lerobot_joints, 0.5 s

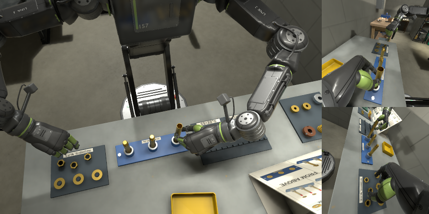R joints 51 84 -55 100 114 -62 -52, 416 -376 123, 0 0 -100, 50 87 0, 34, tips 15 13 124, 15 80 126, 6 43 74, -10 40 66, -21 39 60. L joints 83 30 -93 76 137 -56 -19, 467 -3 139, -58 -34 -74, -50 87 -1, 5, tips 15 -33 124, 16 -60 126, 7 -45 64, -10 -42 56, -22 -42 51. Torso joints 439. Base. Camera 693 -129 786, -46 12 -88, 23 97 1
{"right_j1.pos": 51.1, "right_j2.pos": 83.5, "right_j3.pos": -54.6, "right_j4.pos": 100.3, "right_j5.pos": 113.8, "right_j6.pos": -62.3, "right_j7.pos": -52.1, "right_grip.pos": 35, "right_thumb_x.pos": 14.8, "right_thumb_y.pos": 13.0, "right_thumb_z.pos": 124.1, "right_index_x.pos": 15.0, "right_index_y.pos": 80.0, "right_index_z.pos": 125.6, "right_middle_x.pos": 6.1, "right_middle_y.pos": 43.5, "right_middle_z.pos": 74.3, "right_ring_x.pos": -9.9, "right_ring_y.pos": 40.0, "right_ring_z.pos": 66.0, "right_little_x.pos": -21.4, "right_little_y.pos": 39.2, "right_little_z.pos": 59.6, "left_j1.pos": 82.5, "left_j2.pos": 29.6, "left_j3.pos": -93.4, "left_j4.pos": 76.2, "left_j5.pos": 137.3, "left_j6.pos": -56.5, "left_j7.pos": -18.7, "left_grip.pos": 5, "left_thumb_x.pos": 15.1, "left_thumb_y.pos": -32.6, "left_thumb_z.pos": 124.3, "left_index_x.pos": 15.6, "left_index_y.pos": -59.6, "left_index_z.pos": 125.6, "left_middle_x.pos": 6.7, "left_middle_y.pos": -45.0, "left_middle_z.pos": 63.6, "left_ring_x.pos": -9.9, "left_ring_y.pos": -42.2, "left_ring_z.pos": 55.8, "left_little_x.pos": -22.2, "left_little_y.pos": -42.2, "left_little_z.pos": 50.7, "t1.pos": 439.2, "forward.pos": 0.0, "left.pos": 0.0, "turn_left.pos": 0.0}

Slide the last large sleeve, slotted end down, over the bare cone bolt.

{"right_j1.pos": 51.0, "right_j2.pos": 83.5, "right_j3.pos": -54.6, "right_j4.pos": 100.4, "right_j5.pos": 113.8, "right_j6.pos": -62.2, "right_j7.pos": -52.2, "right_grip.pos": 35, "right_thumb_x.pos": 14.8, "right_thumb_y.pos": 12.9, "right_thumb_z.pos": 124.1, "right_index_x.pos": 14.9, "right_index_y.pos": 80.7, "right_index_z.pos": 124.8, "right_middle_x.pos": 6.1, "right_middle_y.pos": 43.5, "right_middle_z.pos": 74.5, "right_ring_x.pos": -9.7, "right_ring_y.pos": 40.1, "right_ring_z.pos": 65.7, "right_little_x.pos": -21.2, "right_little_y.pos": 39.2, "right_little_z.pos": 59.7, "left_j1.pos": 76.6, "left_j2.pos": 27.9, "left_j3.pos": -94.0, "left_j4.pos": 72.3, "left_j5.pos": 136.5, "left_j6.pos": -54.6, "left_j7.pos": -24.3, "left_grip.pos": 0, "left_thumb_x.pos": 16.1, "left_thumb_y.pos": -44.1, "left_thumb_z.pos": 120.4, "left_index_x.pos": 17.4, "left_index_y.pos": -46.9, "left_index_z.pos": 121.1, "left_middle_x.pos": 6.6, "left_middle_y.pos": -45.0, "left_middle_z.pos": 63.4, "left_ring_x.pos": -10.0, "left_ring_y.pos": -42.0, "left_ring_z.pos": 55.9, "left_little_x.pos": -21.7, "left_little_y.pos": -41.9, "left_little_z.pos": 51.1, "t1.pos": 439.9, "forward.pos": 0.0, "left.pos": 0.0, "turn_left.pos": 0.0}
